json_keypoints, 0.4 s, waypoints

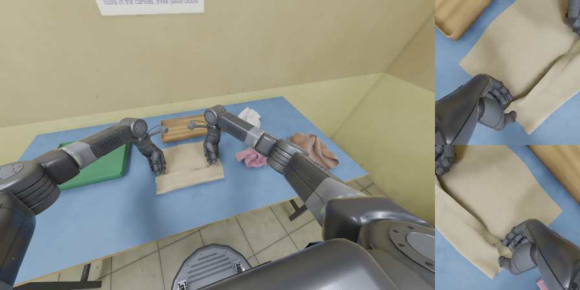R 481 -114 33, -72 0 -69, 67 21 -71, 22, tips 15 28 125, 21 65 126, 4 66 125, -12 65 122, -28 68 109. L 490 120 32, -72 0 -69, -68 21 70, 22, tips 15 -28 124, 21 -65 125, 4 -65 125, -13 -66 121, -27 -68 109. Base. Camera 85 -22 600, 64 -19 -74, -27 -96 1
{"right": {"points": [568.0, -114.3, 115.8, 466.7, -118.7, 48.1, 495.3, -109.9, 18.1], "thumb": [15.1, 27.8, 124.7], "index": [21.1, 64.8, 125.5], "middle": [3.9, 65.6, 125.5], "ring": [-12.2, 65.3, 122.0], "little": [-28.0, 67.7, 109.2]}, "left": {"points": [576.6, 119.6, 115.1, 475.9, 124.1, 46.7, 504.5, 115.4, 17.0], "thumb": [15.2, -28.0, 124.2], "index": [21.4, -65.0, 125.1], "middle": [3.7, -65.3, 125.1], "ring": [-12.7, -65.8, 121.4], "little": [-27.2, -68.0, 109.3]}, "base": [0.0, 0.0, 0.000]}

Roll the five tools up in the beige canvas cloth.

{"right": {"points": [585.0, -115.8, 133.2, 491.9, -118.5, 54.6, 523.6, -110.1, 28.1], "thumb": [14.7, 27.5, 124.7], "index": [21.0, 64.9, 125.5], "middle": [3.8, 66.1, 125.0], "ring": [-12.1, 65.4, 122.0], "little": [-28.2, 66.9, 109.5]}, "left": {"points": [584.5, 120.9, 134.3, 493.1, 122.7, 53.8, 525.3, 114.4, 28.0], "thumb": [15.1, -27.4, 124.1], "index": [21.4, -64.9, 125.1], "middle": [3.7, -65.2, 125.1], "ring": [-13.0, -65.5, 121.8], "little": [-27.1, -68.1, 109.3]}, "base": [0.1, 0.0, 0.000]}
